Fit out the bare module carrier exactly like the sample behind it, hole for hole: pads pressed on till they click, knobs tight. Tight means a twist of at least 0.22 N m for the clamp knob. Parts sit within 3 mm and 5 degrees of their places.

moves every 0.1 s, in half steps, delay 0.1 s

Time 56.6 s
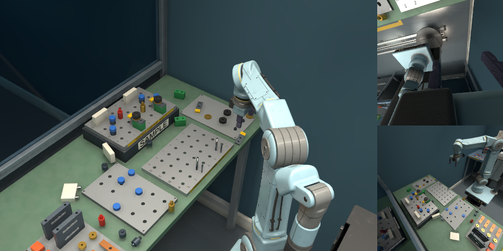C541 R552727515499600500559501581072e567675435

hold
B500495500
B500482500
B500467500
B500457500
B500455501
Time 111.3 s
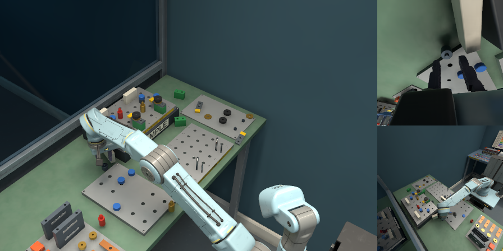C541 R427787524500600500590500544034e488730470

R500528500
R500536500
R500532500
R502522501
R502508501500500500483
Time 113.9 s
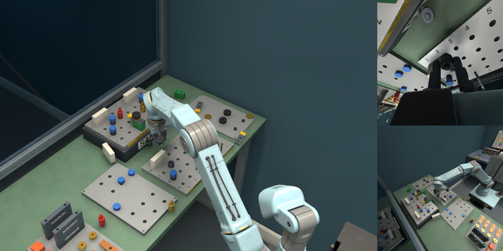C541 R486780549499600500591500542024e521707479

R615520548
R613520547
R616522548498502499500
R615520548
R607518545
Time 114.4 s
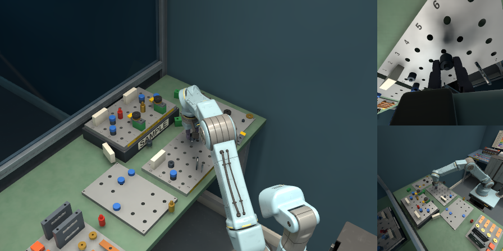C541 R518786563500600500591501542024e536711488

R582514532
R555510523
R526504511
hold
hold
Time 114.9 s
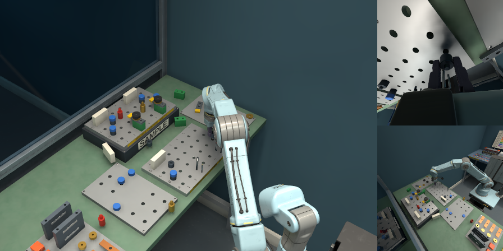C541 R534788570499600500591501541024e543714492

hold
R499506502502500501500
R498512504503500503500
R499516502
R500516500
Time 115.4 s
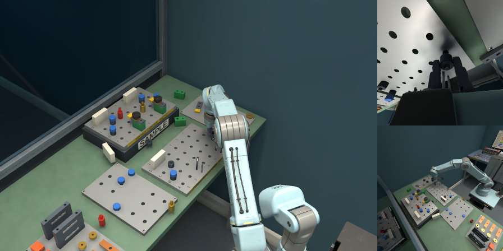C541 R534790570498600501591501541024e543714493

R500520500
R500520500
R500512500
hold
hold
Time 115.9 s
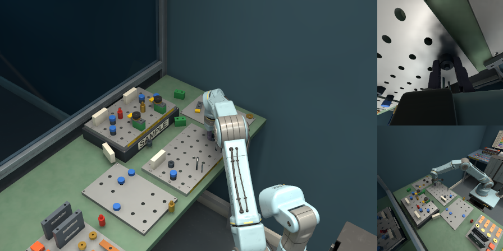C541 R534794570498600501591501541024e543715494

R500502500499500502510
R500502500499500502508
hold
hold
R498488499
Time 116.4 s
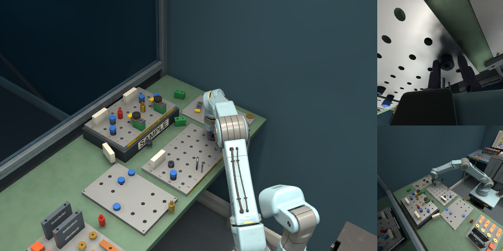C541 R534794570497600501591502541032e543715494

R496470498
R484448491
R464428478
R436430461501502498500
R415458445
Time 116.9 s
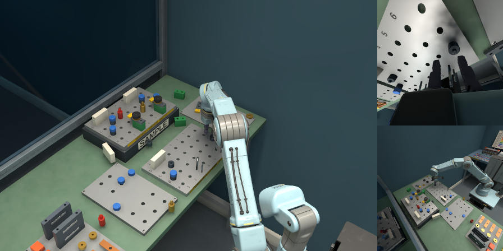C541 R526780565498600501591502541032e540708487

R399482436498502499500
R399490436498502499500
R396492437
R394492437500502500500
R397494435501504498503
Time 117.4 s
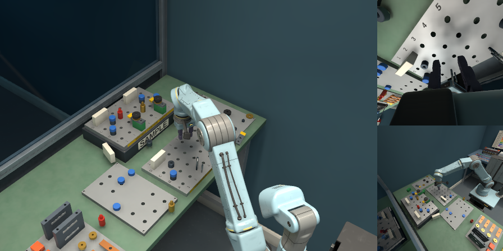C541 R498777548499600501592501539032e527701475

R397492435501502498503
R397492435498502499500
R397492435
R396496437500502500500
R398502438
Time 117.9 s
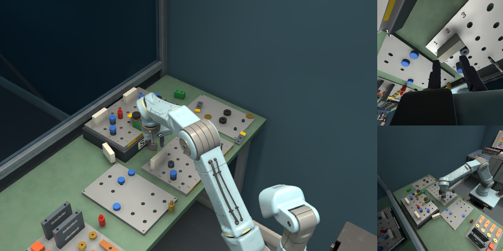C541 R467775528500600501593500537035e514700465

R407526442
R426562454500502500500
R453576472
R478564486
R493538495
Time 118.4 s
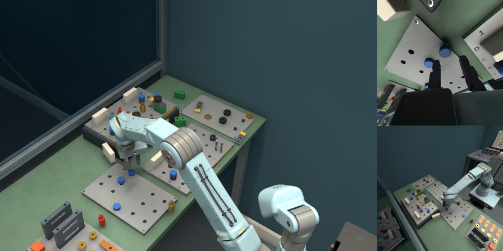C541 R453788519500600501593500536035e503706463

R500516500
hold
hold
hold
R501508498
R503518499498498499500
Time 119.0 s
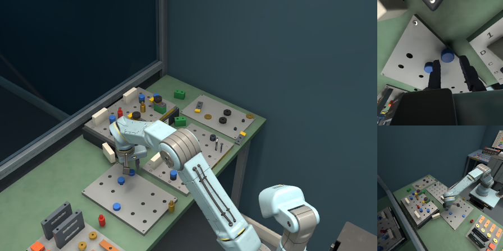C541 R453791518500600501593500536035e503707463

R501524498
R500524500500500500500
R500516500
R502506501
hold
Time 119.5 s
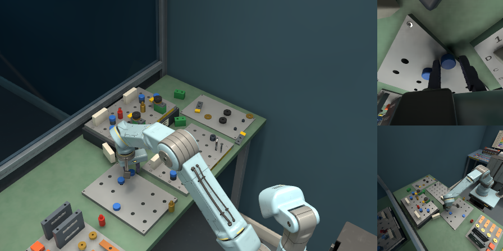C541 R453796518500600500593500536035e502709464

hold
R500500500500500500484
hold
hold
hold
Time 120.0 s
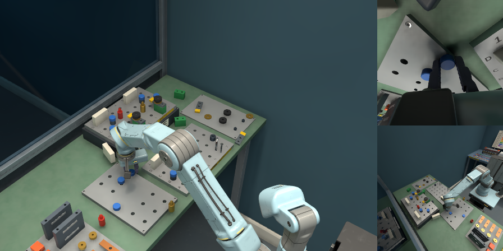C541 R453796518500600500593500536026e502708464

hold
hold
R500496500500500500490
R500482500
R506464502
R523442507
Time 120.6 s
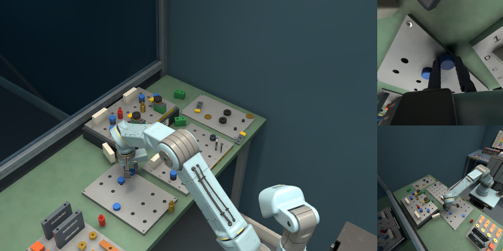C541 R453793518500600500593500536025e503707463

R546428515500498500500
R573438522
R592460528498496499500
R602472530498494499500
R602482530
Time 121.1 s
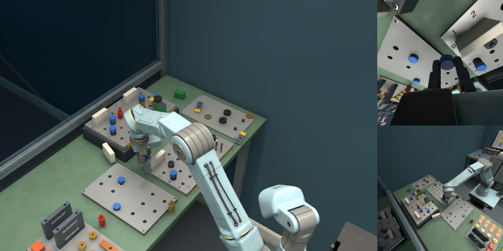C541 R474778525500600500592500539025e517697462

R592510528501496498500
R575540523
R543546511500498500500
R516538502
R502522501
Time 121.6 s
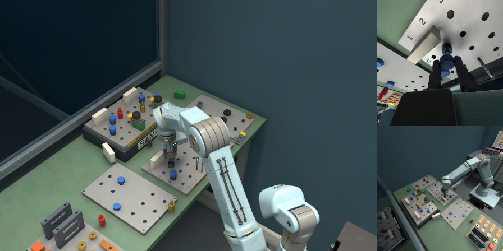C541 R491784530500600500591500541025e523696466

hold
hold
hold
R500506500502500501500
R502510501
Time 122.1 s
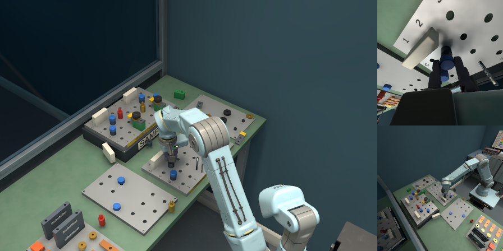C541 R491787530500600501591500541025e523696466

R502514501
R502516501
R501516498
R501516498
R500516500
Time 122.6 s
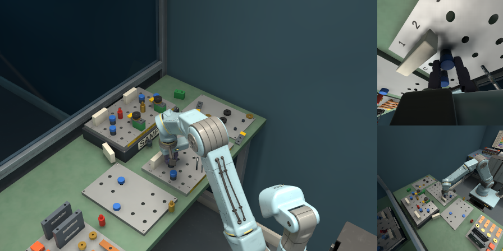C541 R491790530500600501591500541025e523697467

R500520500500500500500
R500520500
hold
R500512500
R500506500
R500504500
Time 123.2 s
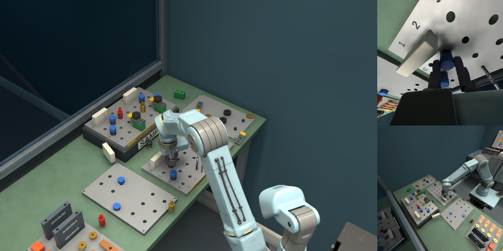C541 R491790530500600501591500541025e522697467

hold
hold
R500500500
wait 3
R500500500500500500510
R500500500500500500508
hold
hold
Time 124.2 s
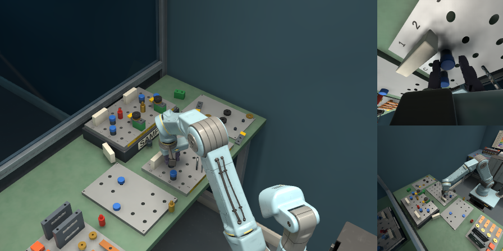C541 R491790530500600501591500541034e523697467

R500492500
R498474499
R487452495
R464430483
R434432471500498500500
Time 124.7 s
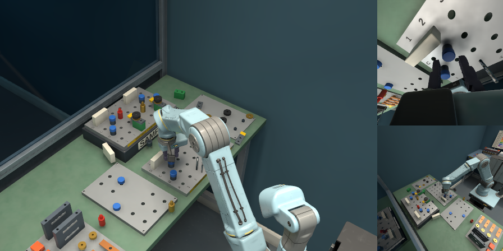C541 R487780528500600501591500541034e523694463

R409472458
R391512450498498499500
R383532447498496499500
R387536449
R391538450500498500500
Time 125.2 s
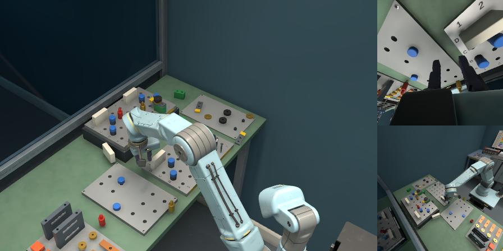C541 R459781515500600501590500544034e509699459

R402540455
R439540470
R473534487499498502500
R491516496
R498504499
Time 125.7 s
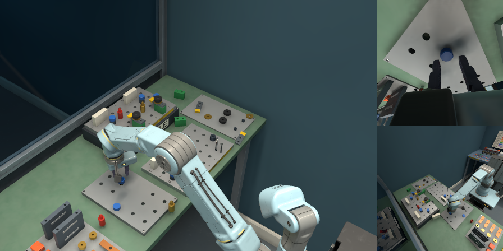C541 R444790508500600500589500545034e500706458

hold
hold
hold
R502510501
R502520501
R500526500
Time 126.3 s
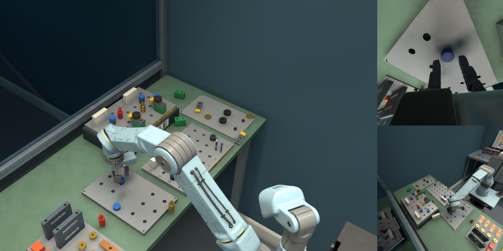C541 R445792508500600500589500545034e499707458

R501524498
R503518499
R502508501500502500485
hold
hold
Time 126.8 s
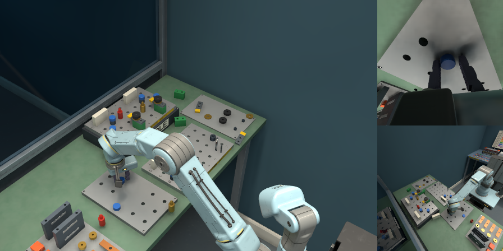C541 R445796508500600500590500544027e498708459

hold
R500496500
R502478501
R505454504500500500490
R525430517
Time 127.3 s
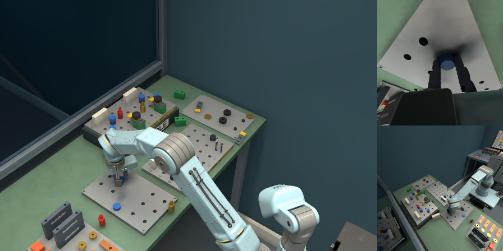C541 R445793508500600500590500544026e500706458

R549418533
R576440551
R592472564
R603496571498502499500
R603504571
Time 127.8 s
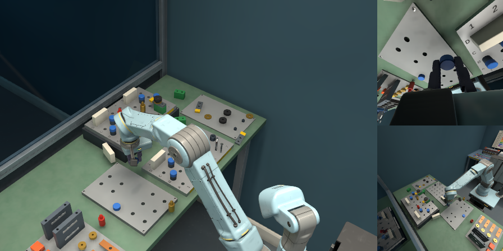C541 R463778521500600500590500544026e513699462

R603506569
R603506569
R606506572501502498500
R603506571
R603506571500502500500
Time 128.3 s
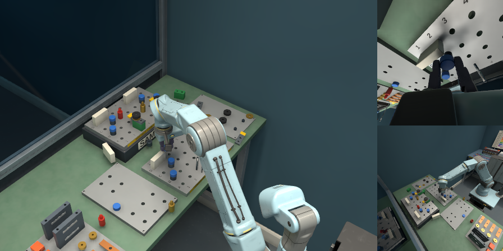C541 R495780543500600500590500543026e525701473

R606508572
R603508571500502500500
R602506568
R601506570
R596508566
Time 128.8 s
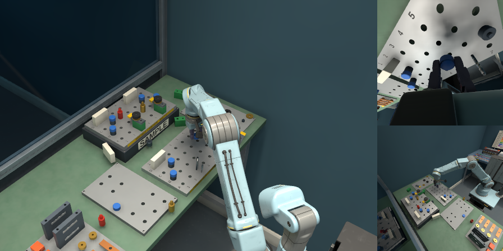C541 R521782561500600500591500542026e537708486

R570520546
R536528524500502500500
R513520510
hold
hold
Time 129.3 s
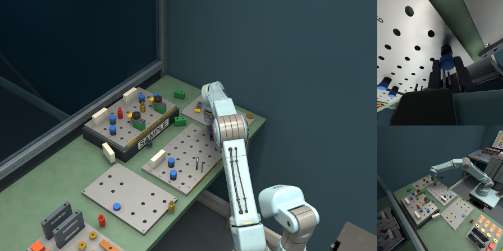C541 R534786570500600500591500541026e542714492

hold
R497506501502500501500
R499510502504500502500
R500514500504500502500
R500514500
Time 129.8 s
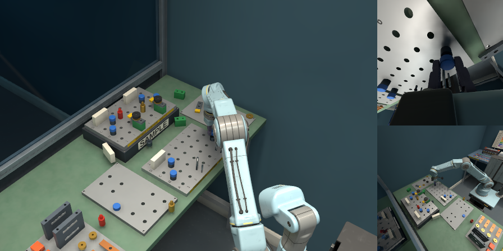C541 R534788570499600501591500541026e542713492

R500516500
R500518500
R500516500
R500520500
hold
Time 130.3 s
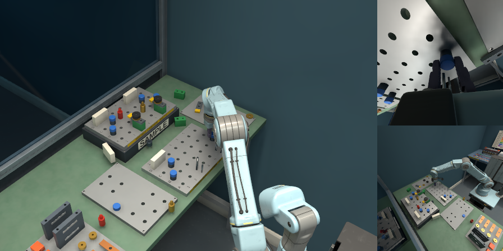C541 R534790570500600503591499541026e542714492

hold
R500512500
R500504500
hold
hold
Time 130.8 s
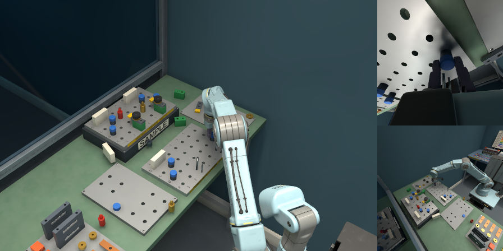C541 R534791570499600502591500541026e542714492

R500504500500500500510
R500504500500500500508
hold
hold
R498496499
R498480499
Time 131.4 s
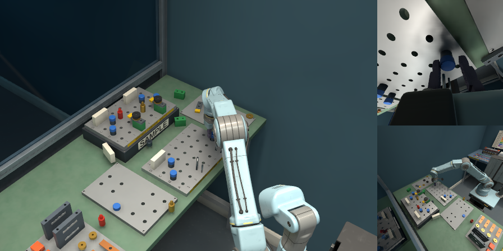C541 R534791570499600502591500541034e542714492

R496460494
R488438471
R475426446
R463448417
R455478399498498499500
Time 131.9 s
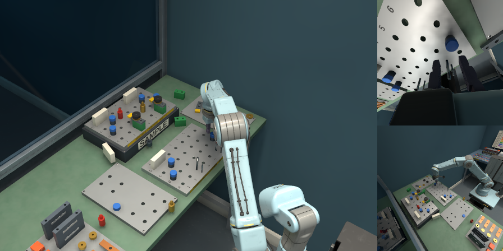C541 R530777562499600503591500541034e540702481

R451492389
R451496389
R452498391498498499500
R451498389498498499497
R449496388
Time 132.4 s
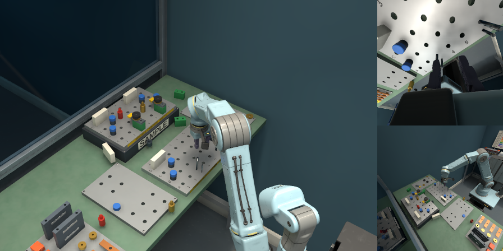C541 R517775531500600501591499542034e538687458

R450496391500498500500
R452498391
R451498389497498501500
R451498389
R450500391498498499500
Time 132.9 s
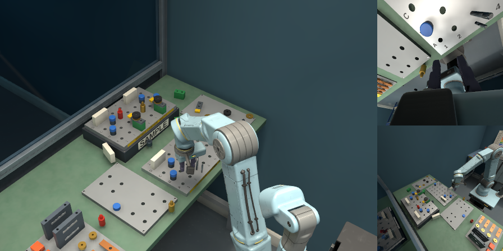C541 R503775500500600501590500543031e539679439

R452506396
R457518404
R473530439
R488536471
R497524492
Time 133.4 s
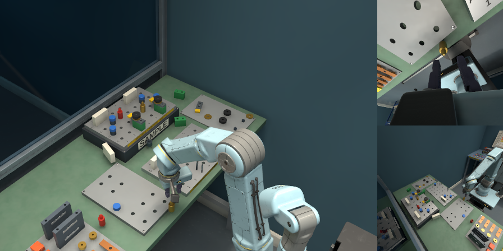C541 R493779477500600501590499544031e538678432

R500508500
hold
hold
R502512501
R501524503
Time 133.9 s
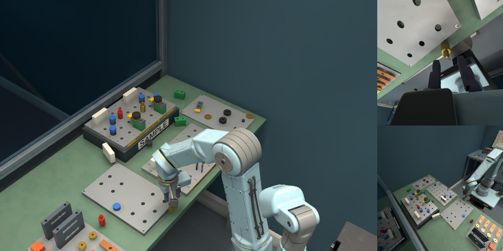C541 R493782477500600500590500544031e537678433

R501538503499498502500
R500546500
R500542500500500500500
R500532500
R502518501
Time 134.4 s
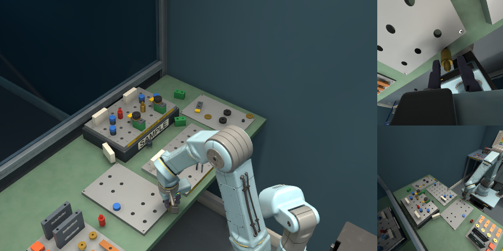C541 R493792477500600500590500545031e532681439

R502508501500500500483
hold
hold
hold
hold
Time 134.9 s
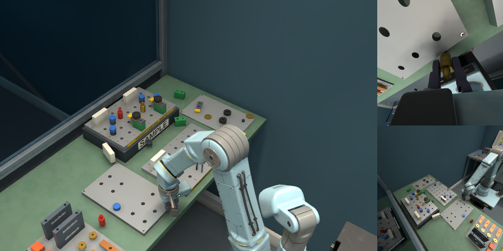C541 R494794477500600500590500545021e531681439

hold
R500496500500500500490
R501478503
R504460510
R515448541500496500500
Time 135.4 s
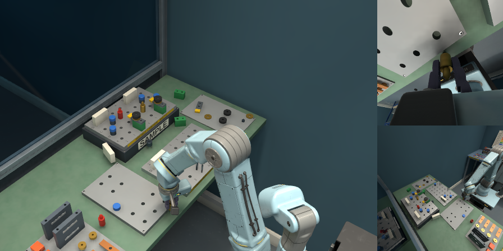C541 R494789478500600500590500544021e534680437

R527442576500492500500
R537450598500492500500
R540460608500492500500
R540466612500490500500
R542466608501490498500
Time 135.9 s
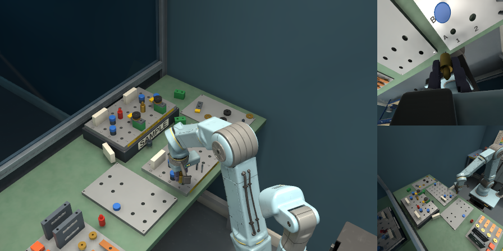C541 R503777504499600500586501552021e538681445

R543464609501490498500
R542466613500490500500
R543466611500490500500
R540470608500492500500
R540490608502492501500
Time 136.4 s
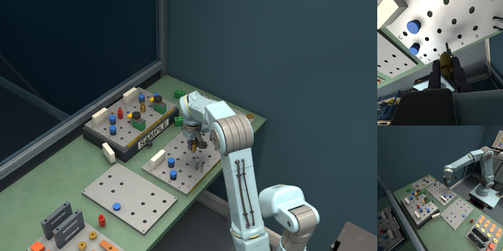C541 R516767538500600500580500560021e538689462

R537520600502492501500
R526562567500494500500
R514594534500496500500
R504586512
R499556502
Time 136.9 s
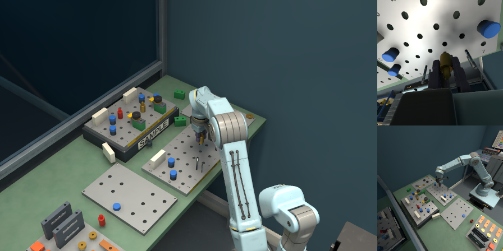C541 R521783551500600499577501564021e538700478

R499528497
hold
hold
hold
R500504500
R500508500501500503500
